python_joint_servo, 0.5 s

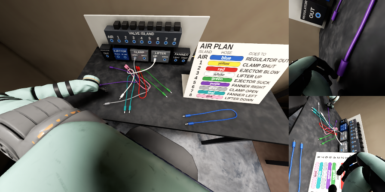R joints 17 143 -15 131 -12 35 78, 362 -270 292, 33 -9 -94, 25 97 0, 13, tips 14 22 90, 14 58 91, 5 36 62. L joints -30 73 0 126 42 -98 102, 244 546 2, -25 36 -90, -75 -66 -6, 15, tips 14 -20 91, 14 -59 92, 5 -36 62. Torso joints 277. Base. Head 30 56. Camera 97 36 538, 41 28 -87, 50 -87 -4
right.servo_j([0.301, 2.503, -0.258, 2.287, -0.204, 0.610, 1.366])
right.gripper.move(0.013)
right.move_thumb(0.014, 0.022, 0.090)
right.move_index(0.014, 0.058, 0.091)
right.move_middle(0.005, 0.036, 0.062)
left.servo_j([-0.523, 1.271, -0.006, 2.193, 0.727, -1.702, 1.787])
left.gripper.move(0.015)
left.move_thumb(0.014, -0.020, 0.091)
left.move_index(0.014, -0.059, 0.092)
left.move_middle(0.005, -0.036, 0.062)
torso.move(0.277)
base.move(0.000, 0.000, 0.000)
head.move(0.522, 0.977)

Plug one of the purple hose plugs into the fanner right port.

right.move_middle(0.006, 0.036, 0.062)
left.servo_j([-0.602, 1.315, 0.136, 2.263, 0.834, -1.750, 1.786])
left.move_thumb(0.014, -0.021, 0.090)
